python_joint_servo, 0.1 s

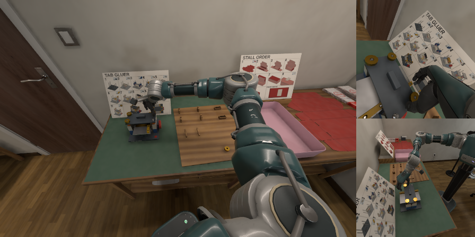R joints 89 45 -101 92 58 -54 55, 651 -160 134, 1 -1 -100, 100 8 1, 55, tips 14 7 125, 24 78 125, 7 78 125, -10 40 66, -22 38 59. Torso joints 699. Base. Head -30 47. Camera 122 -44 620, 59 -34 -73, -50 -86 0
arm.servo_j([1.558, 0.789, -1.759, 1.600, 1.010, -0.934, 0.958])
arm.gripper.move(0.055)
arm.move_thumb(0.014, 0.007, 0.125)
arm.move_index(0.024, 0.078, 0.125)
arm.move_middle(0.007, 0.078, 0.125)
arm.move_ring(-0.010, 0.040, 0.066)
arm.move_little(-0.022, 0.038, 0.059)
torso.move(0.699)
base.move(0.000, 0.000, 0.000)
head.move(-0.527, 0.820)

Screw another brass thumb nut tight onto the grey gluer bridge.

arm.servo_j([1.556, 0.792, -1.755, 1.635, 0.991, -0.955, 0.990])
arm.gripper.move(0.050)
arm.move_thumb(0.015, 0.008, 0.125)
arm.move_index(0.024, 0.075, 0.125)
arm.move_middle(0.007, 0.076, 0.125)
arm.move_ring(-0.010, 0.039, 0.066)
arm.move_little(-0.022, 0.039, 0.059)
